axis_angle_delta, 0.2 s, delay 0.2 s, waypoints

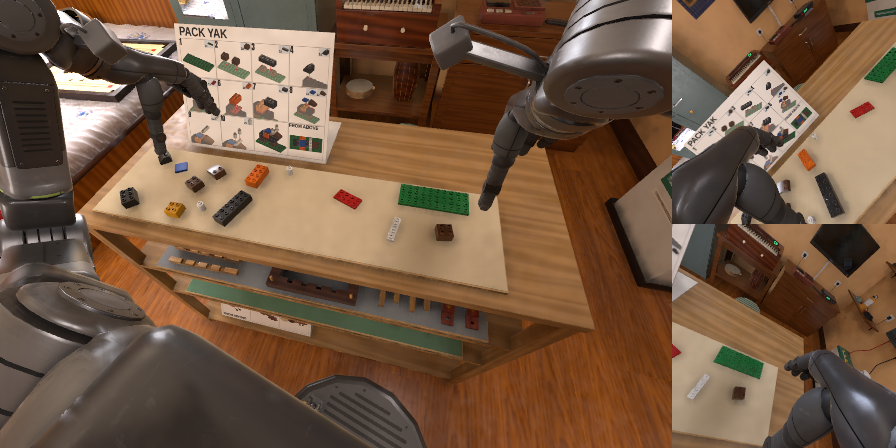R 440 -9 265, -1 0 -100, 100 0 -1, 96, tips 15 -12 123, 21 106 124, 4 106 125, -13 107 122, -28 104 102. L 342 454 257, -1 0 -100, -100 0 1, 96, tips 15 12 123, 21 -106 124, 4 -106 125, -13 -107 122, -28 -104 102. Base. Head 28 50. Camera 103 39 532, 51 30 -81, 47 -88 -4

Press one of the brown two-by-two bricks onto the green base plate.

right position: -0.6 0.0 0.3; rotation: 0.12 -0.99 0.08 0.3
left position: -0.6 0.0 0.2; rotation: 0.08 -1.00 0.04 0.3
base: 1.3 0.2 -0.4
head: -0.1 -0.8
